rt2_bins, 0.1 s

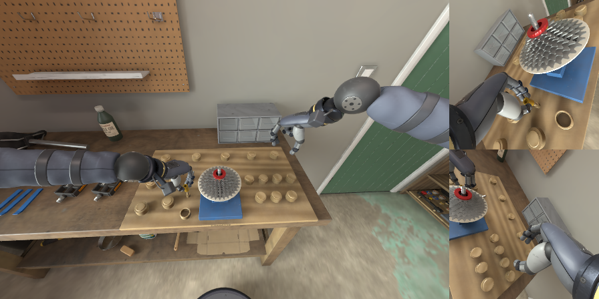R 522 -179 226, 0 0 -100, 76 65 0, 47, tips 15 15 124, 24 78 125, 7 78 125, -10 41 66, -21 39 59. L 457 156 83, 4 -2 -100, -82 57 -5, 11, tips 15 -31 124, 23 -57 125, 6 -57 125, -9 -41 60, -21 -41 54. Base. Camera 134 3 542, 75 3 -66, 3 -100 0

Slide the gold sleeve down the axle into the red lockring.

0 128 128 128 128 128 128 130 128 128 128 128 128 128 128 128 128 128 128 128 128 128 128 128 128 128 128 128 128 255 128 128 128 128 128 128 128 128 128 128 128 128 128 128 128 128 128 128
